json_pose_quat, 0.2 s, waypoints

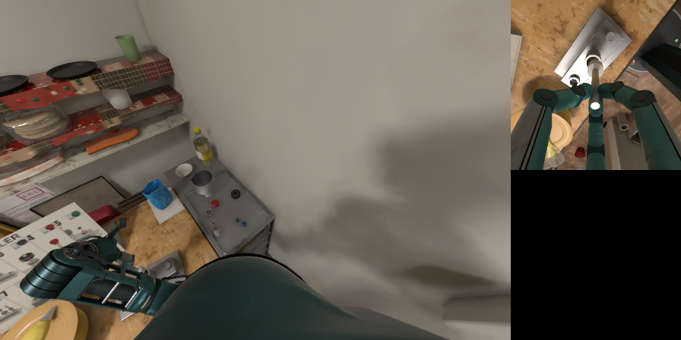R 285 369 1109, 0 0 -100, -85 -52 0, 6, tips 0 -12 152, 10 6 152, -8 5 152. Base. Head -10 50. Camera 106 -14 1701, 63 -11 -77, -18 -98 0
{"arm": {"position": [0.285, 0.369, 1.109], "rotation": [0.002, 0.872, -0.489, 0.001], "gripper": 0.006, "thumb": [0.000, -0.012, 0.152], "index": [0.010, 0.006, 0.152], "middle": [-0.008, 0.005, 0.152]}, "base": [0.000, 0.000, 0.000], "head": [-0.180, 0.880]}

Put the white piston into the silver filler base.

{"arm": {"position": [0.285, 0.369, 1.110], "rotation": [0.002, 0.872, -0.490, 0.001], "gripper": 0.000, "thumb": [0.000, 0.003, 0.144], "index": [-0.009, -0.008, 0.138], "middle": [0.009, -0.005, 0.141]}}
